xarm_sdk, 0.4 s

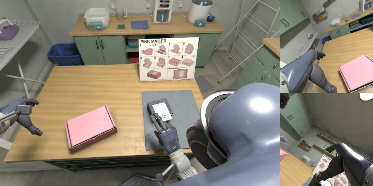R 276 -237 1019, 91 -11 -40, 40 -5 92, 91, tips 15 -5 125, 23 100 126, 6 102 126, -10 40 65, -22 39 59. L 479 156 1167, 12 -15 -98, -99 6 -13, 96, tips 15 16 120, 21 -110 122, 4 -111 123, -12 -111 120, -28 -108 99. Base. Head -32 52. Camera 95 -39 1592, 52 -33 -79, -53 -85 0
right.set_servo_cartesian([276.3, -237.4, 1018.7, 113.6, 0.1, 82.9])
right.set_gripper_position(809)
right.move_thumb(15.3, -5.3, 125.0)
right.move_index(23.5, 100.3, 126.1)
right.move_middle(6.3, 101.8, 125.9)
right.move_ring(-10.0, 40.4, 65.3)
right.move_little(-21.6, 39.5, 58.7)
left.set_servo_cartesian([479.0, 155.8, 1166.7, -172.2, -8.0, -94.7])
left.set_gripper_position(850)
left.move_thumb(14.9, 16.1, 120.4)
left.move_index(20.8, -110.1, 122.1)
left.move_middle(3.8, -110.5, 123.1)
left.move_ring(-12.5, -110.6, 119.7)
left.move_little(-28.4, -107.7, 99.3)
base.move(0.0, 0.0, 0.0)
head.move(-32.1, 51.9)

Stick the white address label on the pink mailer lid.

right.set_servo_cartesian([269.5, -275.5, 984.1, 110.6, -0.1, 80.6])
right.set_gripper_position(551)
right.move_thumb(15.5, 11.7, 124.4)
right.move_index(23.3, 86.0, 125.3)
right.move_middle(6.3, 82.8, 125.0)
right.move_ring(-10.0, 39.9, 65.6)
right.move_little(-21.4, 39.7, 59.9)
left.set_servo_cartesian([479.2, 155.7, 1166.6, -172.2, -8.0, -94.7])
left.move_thumb(15.0, 16.4, 121.1)
left.move_index(20.8, -110.3, 122.1)
left.move_middle(3.8, -110.7, 123.1)
left.move_ring(-13.2, -110.1, 119.7)
left.move_little(-28.5, -107.7, 99.3)
base.move(0.1, -0.1, 0.0)
head.move(-32.0, 51.9)
